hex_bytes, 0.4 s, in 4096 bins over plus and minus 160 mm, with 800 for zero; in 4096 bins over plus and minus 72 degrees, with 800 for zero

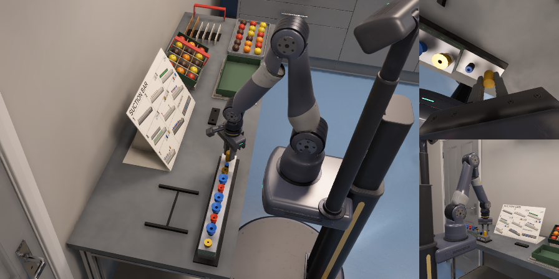R 127 1145 1072, 0 100 0, -56 0 83, 24. Base. Camera 1213, 3 71 71, 100 -5 0

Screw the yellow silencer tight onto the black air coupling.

80280B8027F280BD37DE4800800800
